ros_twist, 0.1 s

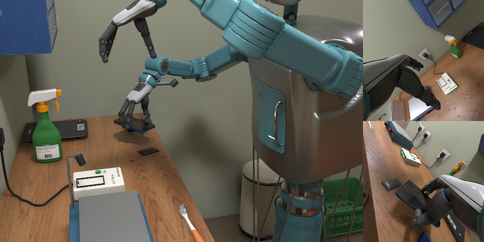R 525 -232 65, 13 11 -98, 79 59 18, 63, tips 17 12 109, 22 90 128, 3 90 127. L 570 59 357, 0 0 -100, -100 0 0, 96, tips 15 12 123, 21 -106 124, 4 -106 125. Camera 686 1003 548, -24 -90 -36, -97 25 0

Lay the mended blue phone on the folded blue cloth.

right_twist: {linear: {x: 0.003, y: -0.182, z: 0.004}, angular: {x: -0.03, y: 0.01, z: -0.69}}
right_gripper: {position: 0.048}
right_thumb: {thumb_x: 0.000, thumb_y: 0.000, thumb_z: 0.000}
right_index: {index_x: 0.000, index_y: 0.000, index_z: 0.000}
right_middle: {middle_x: 0.000, middle_y: 0.000, middle_z: 0.000}
left_twist: {linear: {x: 0.000, y: 0.000, z: 0.000}, angular: {x: 0.00, y: 0.00, z: 0.00}}
left_gripper: {position: 0.096}
left_thumb: {thumb_x: 0.000, thumb_y: 0.000, thumb_z: 0.000}
left_index: {index_x: 0.000, index_y: 0.000, index_z: 0.000}
left_middle: {middle_x: 0.000, middle_y: 0.000, middle_z: 0.000}
